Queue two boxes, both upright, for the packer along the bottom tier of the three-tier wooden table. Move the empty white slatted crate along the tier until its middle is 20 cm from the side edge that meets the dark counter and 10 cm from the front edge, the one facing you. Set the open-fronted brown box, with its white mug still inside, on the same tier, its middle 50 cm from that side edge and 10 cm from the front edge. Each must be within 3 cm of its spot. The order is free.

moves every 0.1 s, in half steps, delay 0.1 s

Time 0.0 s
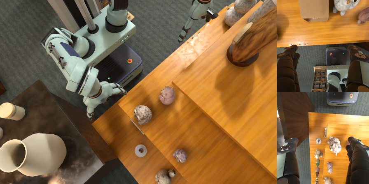C572 R452680295500600500574500568152t500408677i515590678m485590678e402652356 L556685394500600500426500432152t500592677i515409678m485409678e497646453

hold
R499504506t500504500i500497500m500497500
R496512515498500498500t500507500i500493500m500493500
R495516525493500495500t500510500i500490500m500490500
R496516533493500493500t500510500i500490500m500490500
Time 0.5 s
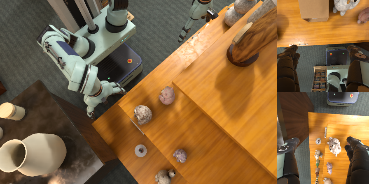C572 R452682297500600499574500568148t500414677i515585679m485585679e398649357 L556685394500600500426500432152t500592677i515409678m485409678e497646453

R497518535493500491500t500509500i500490500m500490500
R495524537491500491500t500507499i500490499m500490499
R494530545491500491500t500506499i500490499m500490499
R496534549491500491500t500506500i500490500m500490500
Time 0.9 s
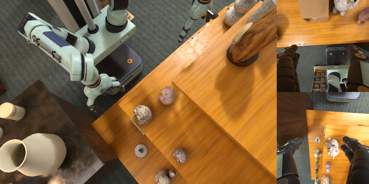C572 R451687305506600493574501568124t500425677i515571678m485571678e383639365 L556685394500600500426500432152t500592677i515409678m485409678e497646453

R499538551490500489500t500507500i500490500m500490500
R499544557488500487500t500508500i500489500m500489500
R500548563488500487500t500508500i500488500m500488500
R504554564486498488500t500508500i500488500m500488500
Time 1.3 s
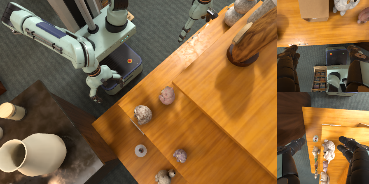C572 R451696316514598484574500567103t500434677i515559678m485559678e368634373 L556685394500600500426500432152t500592677i515409678m485409678e497646453

R508560561486498486500t500508500i500488500m500488500
R512564559486500486500t500509500i500488500m500488500
R515566554486500486500t500509500i500489500m500489500
R519568554486500486500t500509500i500495500m500495500
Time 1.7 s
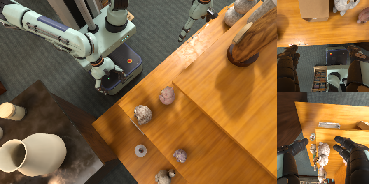C572 R453709329523594474574501567078t500444677i515544678m485544678e357631381 L556685394500600500426500432152t500592677i515409678m485409678e497646453

R521568554486500486500t500509500i500496500m500496500
R523568549486500486500t500510500
R526564547486498488500t500501500i500499500m500499500
R526562541488498487500t500506499i500493499m500493499
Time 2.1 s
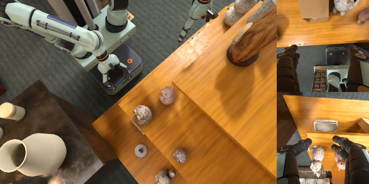C572 R458724340532588464574500567062t500455677i515540678m485540678e355631383 L556685394500600500426500432152t500592677i515409678m485409678e497646453

R525560537489500489500t500502500i500499500m500499500
R525560537490500489500t500505500
R529558539490500489500t500504500i500499500m500499500
R529560537491500491500t500503500i500501500m500501500
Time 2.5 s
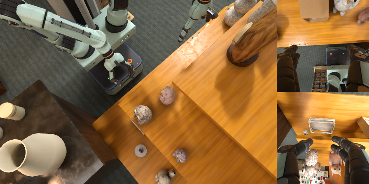C572 R464737348539582457574500568057t500458676i515538678m485538678e362630382 L556685394500600500426500432152t500592677i515409678m485409678e497646453

R529562535491500491500t500501500
R529566533491500491500
R530572530493500491500
R536576526493500493500
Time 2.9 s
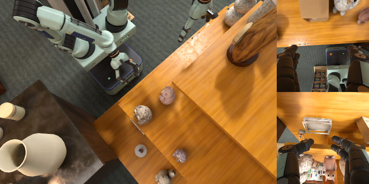C572 R471751356544576452573501568055t500460676i515538678m485538678e378632380 L556685394500600500426500432152t500592677i515409678m485409678e497646453

R543574517493500493500
R548572510495500495500
R549568502495500495500
R550564493
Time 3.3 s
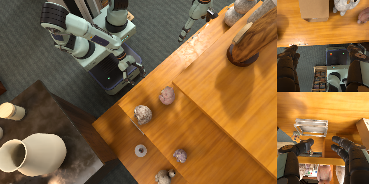C572 R480767359547572449574500568055t500460676i515538678m485538678e402639377 L556685394500600500427500432152t500592677i515409678m485409678e497646453

R548564484497500496500
R549564471
R550564463
R549558459
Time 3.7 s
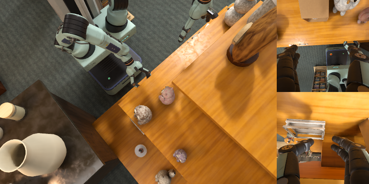C572 R491781355548571448574500568055t500460676i515538678m485538678e420651374 L556685394500600500426500432152t500592677i515409678m485409678e497646453

R543548456
R535536459
R524526467
R515514478
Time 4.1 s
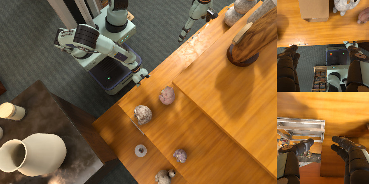C572 R500791347548571448574500568055t500460676i515538678m485538678e428662368 L556685394500600500426500432152t500592677i515409678m485409678e497646453

hold
R502500498
R500500500
hold
R500502498
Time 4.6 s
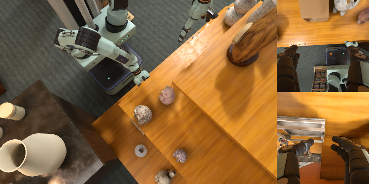C572 R501792345548571448574500568055t500460676i515538678m485538678e429664367 L556685394500600500426500432152t500592677i515409678m485409678e497646453

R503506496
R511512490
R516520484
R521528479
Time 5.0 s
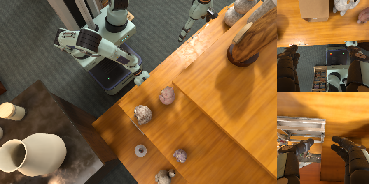C572 R502794344548571448574500568055t500460676i515538678m485538678e430665366 L556685394500600500426500432152t500592677i515409678m485409678e497646453

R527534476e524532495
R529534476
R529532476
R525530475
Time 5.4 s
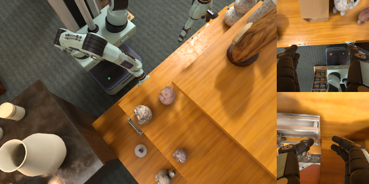C572 R508801339548571448574500568055t500460676i515538678m485538678e435672364 L556685394500600500426500432152t500592677i515409678m485409678e497646453

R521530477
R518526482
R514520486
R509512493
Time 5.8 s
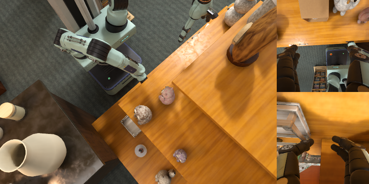C572 R513808334548571448574500568055t500460676i515538678m485538678e438679362 L556685394500600500426500432152t500592677i515409678m485409678e497646453

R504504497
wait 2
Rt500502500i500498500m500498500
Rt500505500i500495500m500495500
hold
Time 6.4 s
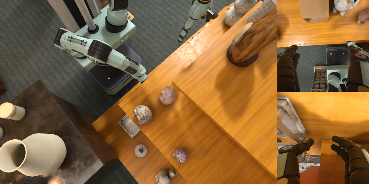C572 R514809333548571448574500568054t500461676i515537678m485537678e439681361 L556685394500600500426500432152t500592677i515409678m485409678e497646453

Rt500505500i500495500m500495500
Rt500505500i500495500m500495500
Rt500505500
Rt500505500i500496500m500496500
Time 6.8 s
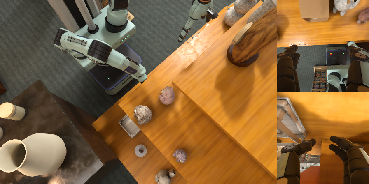C572 R514809333548571448574500568041t500467676i515531678m485531678e439681361 L556685394500600500426500432152t500592677i515409678m485409678e497646453

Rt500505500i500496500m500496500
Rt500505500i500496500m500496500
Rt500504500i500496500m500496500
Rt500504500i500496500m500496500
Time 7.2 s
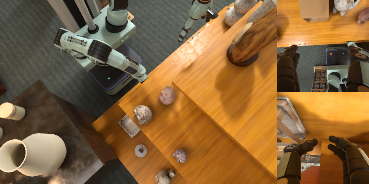C572 R514809333548571448574500568031t500473676i515526678m485526678e439681361 L556685394500600500426500432152t500592677i515409678m485409678e497646453

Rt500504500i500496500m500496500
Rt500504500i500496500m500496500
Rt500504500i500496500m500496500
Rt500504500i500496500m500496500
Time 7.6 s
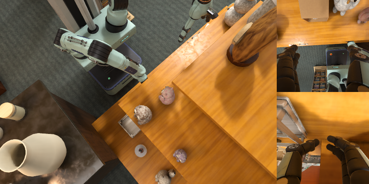C572 R514809333548571448574500568021t500478676i515522678m485522678e439681361 L556685394500600500426500432152t500592677i515409678m485409678e497646453

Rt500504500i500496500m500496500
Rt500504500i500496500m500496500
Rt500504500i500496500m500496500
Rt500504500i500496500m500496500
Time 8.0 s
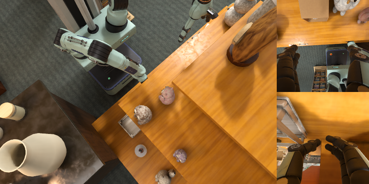C572 R514809333548571448574500568012t500483676i515517678m485517678e439681361 L556685394500600500426500432152t500592677i515409678m485409678e497646453

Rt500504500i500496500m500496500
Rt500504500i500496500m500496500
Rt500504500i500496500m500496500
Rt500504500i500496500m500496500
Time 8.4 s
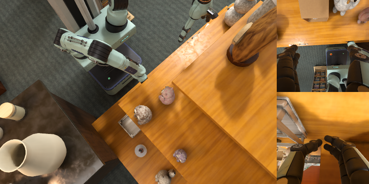C572 R514809333548571448574500568003t500488676i515513678m485513678e439681361 L556685394500600500426500432152t500592677i515409678m485409678e497646453

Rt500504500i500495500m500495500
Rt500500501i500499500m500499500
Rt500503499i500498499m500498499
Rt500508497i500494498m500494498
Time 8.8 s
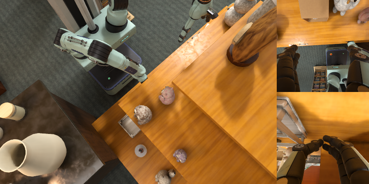C572 R514809333548571448574500568000t500491677i515509678m485509678e439681361 L556685394500600500426500432152t500592677i515409678m485409678e497646453

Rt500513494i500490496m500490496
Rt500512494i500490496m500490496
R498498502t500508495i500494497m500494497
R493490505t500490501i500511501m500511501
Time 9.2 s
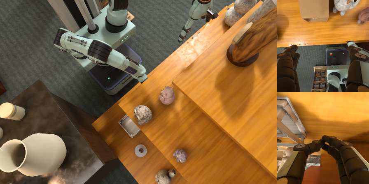C572 R514809333548571448574500568000t500495675i515506677m485506677e439681361 L556685394500600500426500432152t500592677i515409678m485409678e497646453

R483480510t500472503i500532503m500532503
R474472514t500457502i500540502m500540502
R466464517
R458454518t500477499i500520499m500520499
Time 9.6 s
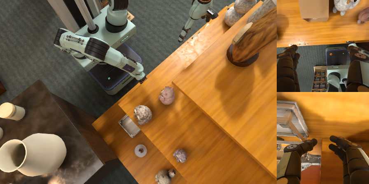C572 R509804336548571448573500568052t500463678i515537679m485537679e437677362 L556685394500600500426500432152t500592677i515409678m485409678e497646453

R448454517
R437464510
R431476499498502502500t500499500
R430484489499504506500
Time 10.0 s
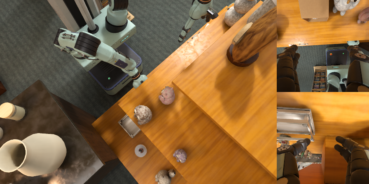C572 R497795339548570448573500568080t500448677i515550678m485550678e429667362 L556685394500600500426500432152t500592677i515409678m485409678e497646453

R431490481497506508500
R430494473497508508500
R433496466497510508500e477482497
R434496460497510508500
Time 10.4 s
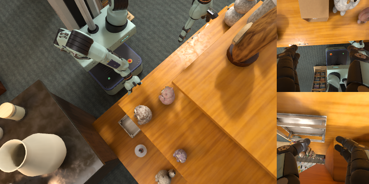C572 R482793334542572445576505564080t500448677i515551678m485551678e422661361 L556685394500600500426500432152t500592677i515409678m485409678e497646453

R438496456497508508500
R443500449499510508500
R450504444501510508500
R454506442503510510500
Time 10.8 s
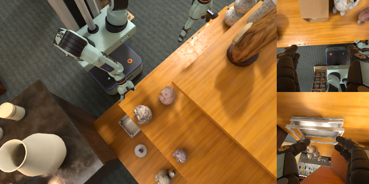C572 R469793324534573441580510559080t500448677i515551678m485551678e416659358 L556685394500600500426500432152t500592677i515409678m485409678e497646453

R460510439503510508500e482500486
R467516436501506506500
R477526436501504504500
R493534448
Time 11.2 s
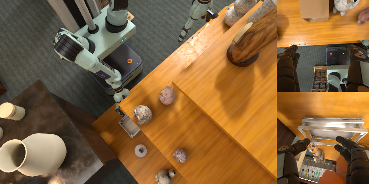C572 R461796310527576441582514555080t500448677i515551678m485551678e411659354 L556685394500600500426500432152t500592677i515409678m485409678e497646453

R505534463
R511526474
R508518483
hold
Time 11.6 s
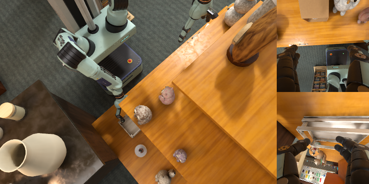C572 R462802302526576441583514554080t500448677i515551678m485551678e412666348 L556685394500600500426500432152t500592677i515409678m485409678e497646453

hold
R500498500
hold
R500502498
R501504496
R503508494
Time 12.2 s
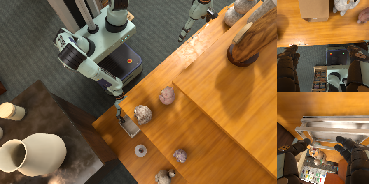C572 R462803302526576441583514554080t500448677i515551678m485551678e413667347 L556685394500600500426500432152t500592677i515409678m485409678e497646453

R503508492
R503508492
R503508494
R503510494
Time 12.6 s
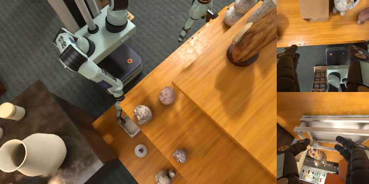C572 R462805300526576441583514554080t500448677i515551678m485551678e413669346 L556685394500600500426500432152t500592677i515409678m485409678e497646453

R501510494
R501508494
R503508494
R503510494
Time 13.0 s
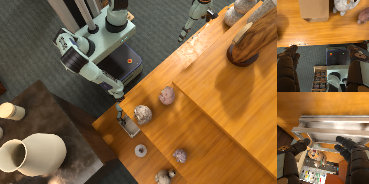C572 R463807299526576441583514554080t500448677i515551678m485551678e414671345 L556685394500600500426500432152t500592677i515409678m485409678e497646453

R503510494
R501508494
R503508494
R503510492
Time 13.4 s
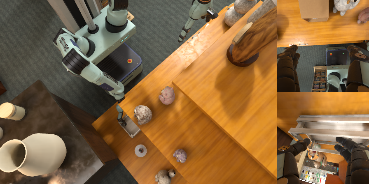C572 R464809297526576441583514554080t500448677i515551678m485551678e415673344 L556685394500600500426500432152t500592677i515409678m485409678e497646453

R503510492
R503508494
R503510494
R503508494
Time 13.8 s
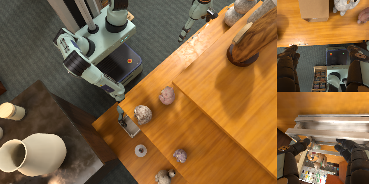C572 R464811296526576441583514554080t500448677i515551678m485551678e416675343 L556685394500600500426500432152t500592677i515409678m485409678e497646453

R501504496
hold
hold
R492500499
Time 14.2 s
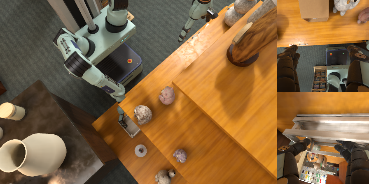C572 R465812295526576441583514554080t500448677i515551678m485551678e416676342 L556685394500600500426500432152t500592677i515409678m485409678e497646453

R484498498
R478498501
R476500505502500502500
R473500508e492490501
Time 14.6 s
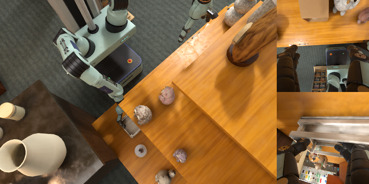C572 R461812295526576441583514554080t500448677i515551678m485551678e414675341 L556685394500600500426500432152t500592677i515409678m485409678e497646453

R470500504504500503500
R471502506504500503500t500499500
R468502504504500503500
R468504504505500505500
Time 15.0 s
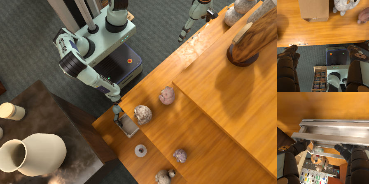C572 R455812296525578443582514555080t500449677i515551678m485551678e412673341 L556685394500600500426500432152t500592677i515409678m485409678e497646453

R469504506505500505500
R471502506504500503500
R469502506504502503500
R471502506504500503500
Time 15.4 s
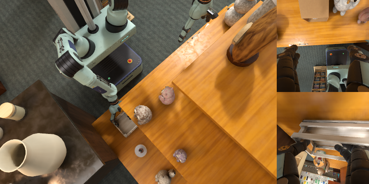C572 R448813297522581446582515555080t500448677i515551678m485551678e408671340 L556685394500600500426500432152t500592677i515409678m485409678e497646453

R473502508504500503500
R471500508504500503500t500499500
R471500508504500503500
R471500508504500503500
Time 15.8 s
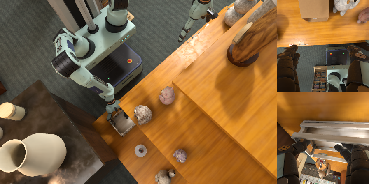C572 R442813299519583448582516556080t500448677i515551678m485551678e405670340 L556685394500600500426500432152t500592677i515409678m485409678e497646453

R473500508505500505500
R471498506505500505500
R472498504504500503500
R476500503504500503500
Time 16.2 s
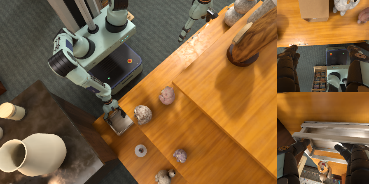C572 R436813301516586451581517556080t500448677i515551678m485551678e402668340 L556685394500600500426500432152t500592677i515409678m485409678e497646453

R484500504
hold
hold
hold
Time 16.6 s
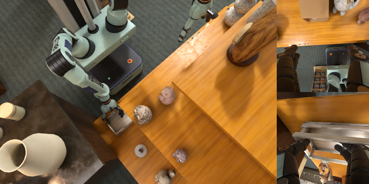C572 R433813301515587452581517556080t500448677i515551678m485551678e400667340 L556685394500600500426500432152t500592677i515409678m485409678e497646453

R492500501502500502500i500500499
R484502504t500500499
R478500505504500501500
R476500505504500503500
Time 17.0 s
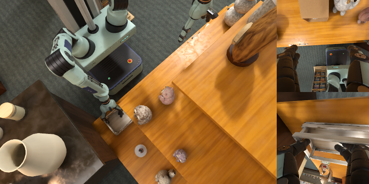C572 R431813302515587453581517557080t500448676i515550678m485551678e400666340 L556685394500600500426500432152t500592677i515409678m485409678e497646453

R474500505504500503500
R475502507504500503500i500500501
R477502507503500504500t500499501
R479502509503500504500e485498494
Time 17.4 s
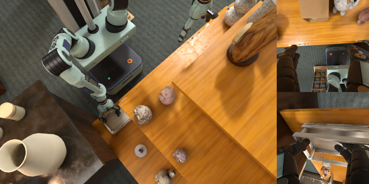C572 R426813303512589456580517557080t500448676i515551678m485551678e397665340 L556685394500600500426500432152t500592677i515409678m485409678e497646453

R485500506t500500501
R488500502502500502500
hold
hold
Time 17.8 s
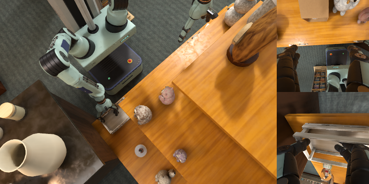C572 R423813304511590458580518558080t500448677i515551678m485551678e395664339 L556685394500600500426500432152t500592677i515409678m485409678e497646453

hold
R508496503
R517490508i500500499
R520476515
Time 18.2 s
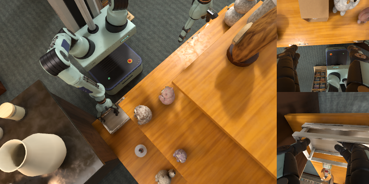C572 R424813305511590458580518558080t500448677i515551678m485551678e395664339 L556685394500600500426500432152t500592677i515409678m485409678e497646453

R517462522
R510448527
R502438528
R491436525
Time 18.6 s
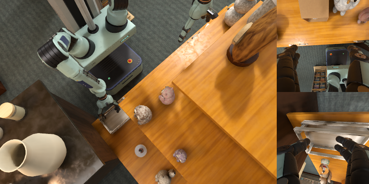C572 R426804310511590458580518558080t500448677i515550678m485551678e396657346 L556685394500600500426500432152t500592677i515409678m485409678e497646453

R485438522502500502500
R481438521503498504500i500500501e481446567
R481438521503498506500
R482448518505498507500
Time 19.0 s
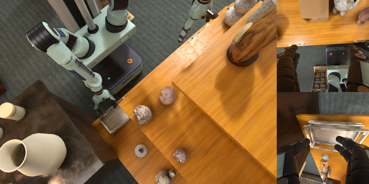C572 R423790315510591459579518559080t500448677i515551678m485551678e390645358 L556685394500600500426500432152t500592677i515409678m485409678e497646453

R484458514505498507500
R485466510505498505500
R487472510503498506500
R493482507
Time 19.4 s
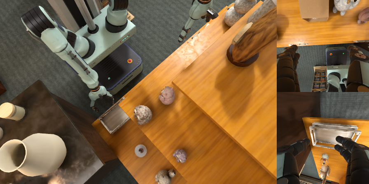C572 R419781318507592462577519561080t500448677i515551678m485551678e388637371 L556685394500600500426500432152t500592677i515409678m485409678e497646453

R497494504
R498500500
hold
hold
